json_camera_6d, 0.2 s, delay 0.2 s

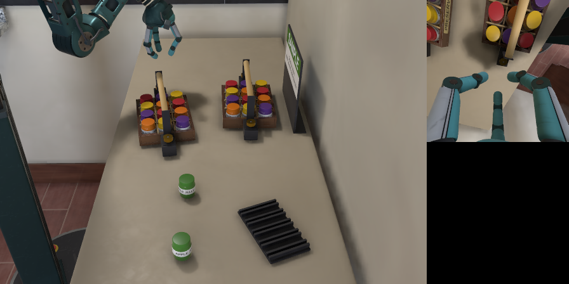R -165 -289 1454, 1 81 59, -99 -7 12, 42, tips 0 -29 152, 25 14 152, -25 15 153. Base. Camera 1632, -1 -81 -59
{"arm": {"position": [-0.165, -0.289, 1.454], "rotation": [-0.138, 0.584, -0.800, -0.990, -0.070, 0.120], "gripper": 0.042, "thumb": [0.000, -0.029, 0.152], "index": [0.025, 0.014, 0.152], "middle": [-0.025, 0.015, 0.153]}, "base": [0.000, 0.000, 0.000]}

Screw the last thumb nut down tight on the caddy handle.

{"arm": {"position": [-0.213, -0.260, 1.412], "rotation": [-0.365, 0.550, -0.751, -0.931, -0.205, 0.302], "gripper": 0.041, "thumb": [0.000, -0.029, 0.152], "index": [0.026, 0.014, 0.152], "middle": [-0.025, 0.015, 0.153]}, "base": [0.000, 0.000, 0.000]}
